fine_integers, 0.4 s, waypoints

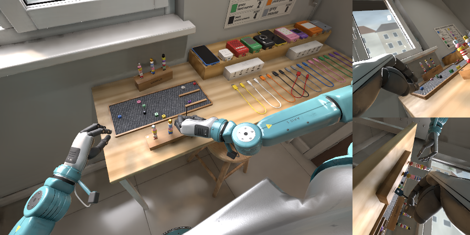R 454 -233 64, 86 -22 -45, 30 95 11, 0, tips 18 40 106, 19 50 107, 7 45 64. L 519 21 55, 50 -64 -59, -54 30 -79, 2, tips 15 -38 124, 21 -55 125, 4 -56 125. Base. Camera 165 -36 525, 52 -29 -80, -49 -87 0
45421,-23254,6391,3793,20086,-804,0,1769,3951,10574,1941,5006,10710,651,4481,6399,51928,2144,5500,-11553,23784,-13195,243,1476,-3805,12420,2103,-5532,12535,424,-5563,12536,0,0,0

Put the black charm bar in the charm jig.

45710,-23193,6165,3766,20089,-786,5,1797,4232,10427,1997,4759,10556,649,4487,6395,51929,2147,5500,-11552,23784,-13194,234,1464,-3850,12425,2103,-5550,12541,427,-5591,12488,9,-19,0
